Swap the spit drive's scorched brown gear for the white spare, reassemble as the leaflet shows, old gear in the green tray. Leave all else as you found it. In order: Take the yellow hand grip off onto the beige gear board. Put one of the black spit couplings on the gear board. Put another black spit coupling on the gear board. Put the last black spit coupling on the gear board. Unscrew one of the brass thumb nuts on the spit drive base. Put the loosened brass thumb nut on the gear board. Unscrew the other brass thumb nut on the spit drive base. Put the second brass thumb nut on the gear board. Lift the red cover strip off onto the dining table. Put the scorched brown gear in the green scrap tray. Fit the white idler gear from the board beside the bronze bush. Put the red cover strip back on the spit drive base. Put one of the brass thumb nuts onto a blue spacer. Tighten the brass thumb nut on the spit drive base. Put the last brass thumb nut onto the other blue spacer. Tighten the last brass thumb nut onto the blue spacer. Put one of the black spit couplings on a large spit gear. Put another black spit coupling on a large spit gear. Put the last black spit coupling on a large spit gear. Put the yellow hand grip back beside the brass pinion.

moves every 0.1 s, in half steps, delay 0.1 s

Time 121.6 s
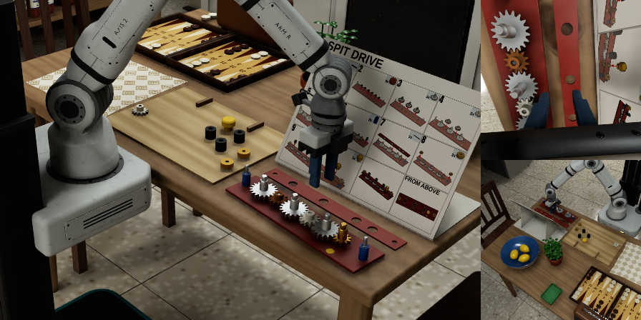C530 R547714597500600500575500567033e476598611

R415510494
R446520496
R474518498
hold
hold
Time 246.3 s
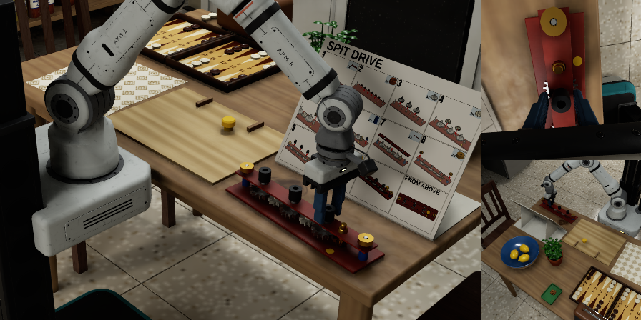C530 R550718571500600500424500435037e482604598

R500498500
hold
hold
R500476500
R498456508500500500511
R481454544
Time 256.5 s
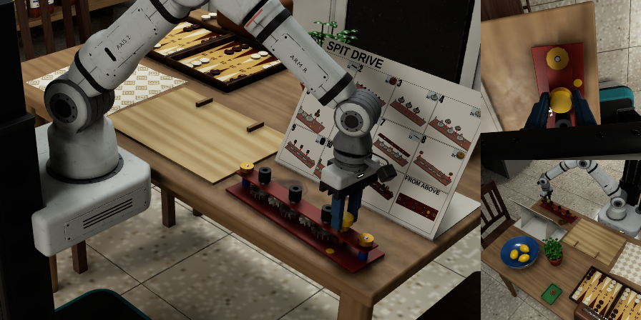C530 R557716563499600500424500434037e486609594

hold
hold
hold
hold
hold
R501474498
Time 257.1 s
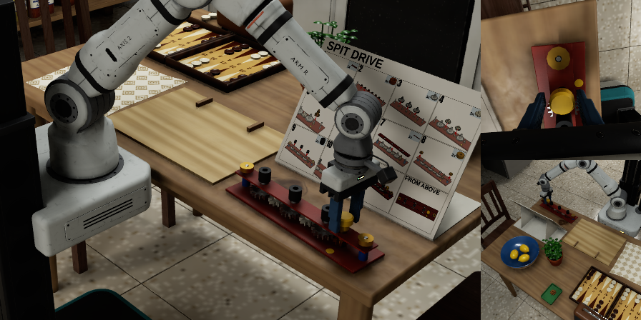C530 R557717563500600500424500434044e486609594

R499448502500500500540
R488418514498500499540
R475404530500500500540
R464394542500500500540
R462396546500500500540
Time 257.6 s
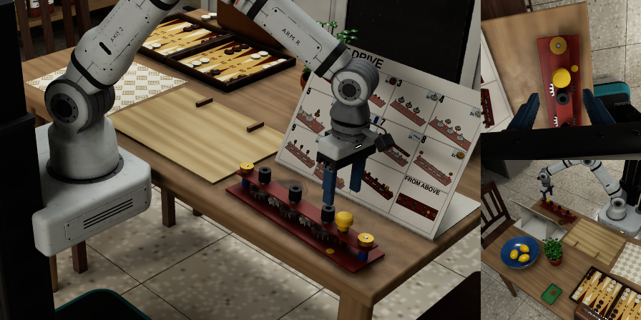C530 R553697568500600500424500434072e476600600

R466416539500500500538
R473442529
R487472516
R496490507
hold
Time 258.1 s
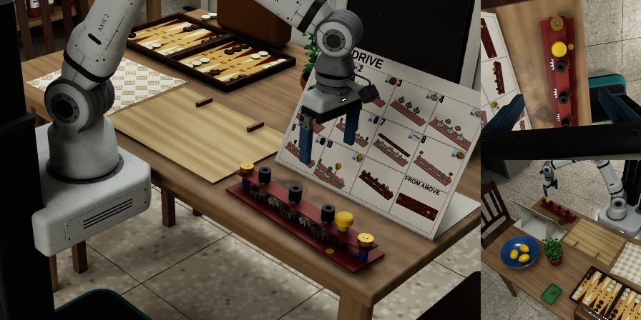C530 R547684574500600500425500434110e466594606

hold
hold
hold
hold
hold
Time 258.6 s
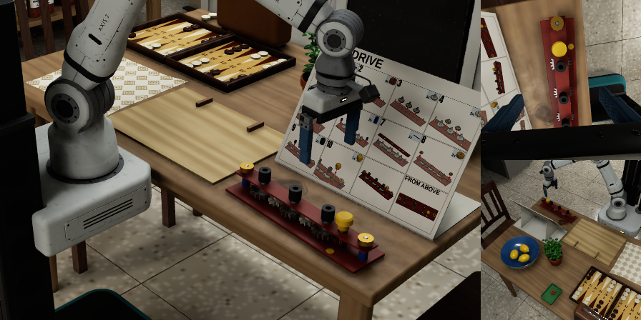C530 R547684574500600500425500434110e467594606

hold
hold
hold
hold
hold
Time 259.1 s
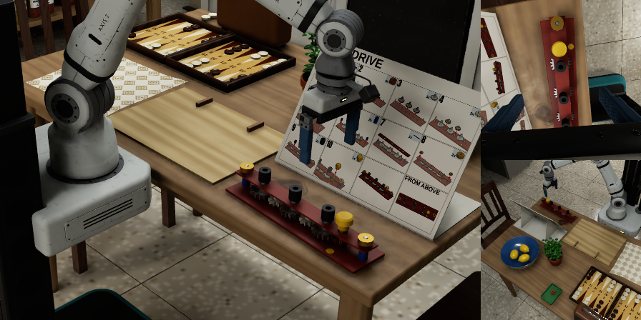C530 R547684574500600500425500434110e467594606

done
